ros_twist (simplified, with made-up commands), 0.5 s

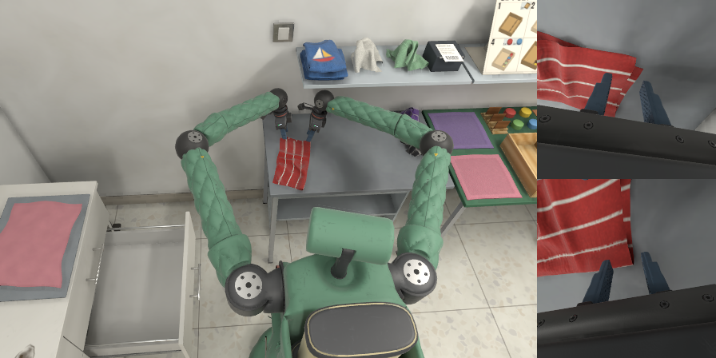R 901 -89 780, -7 21 -97, 97 -21 -11, 40. L 928 23 776, -7 -21 -98, 98 -21 -2, 40. Base. Camera -364 258 2120, 60 -8 -79, -9 -100 3

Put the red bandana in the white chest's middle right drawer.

right_twist: {linear: {x: -0.005, y: -0.005, z: -0.042}, angular: {x: 0.15, y: 0.00, z: -0.01}}
right_gripper: {position: 0.040}
left_twist: {linear: {x: 0.004, y: -0.009, z: -0.040}, angular: {x: 0.15, y: 0.00, z: -0.02}}
left_gripper: {position: 0.043}
cmd_vel: {linear: {x: 0.000, y: 0.000}, angular: {z: 0.000}}
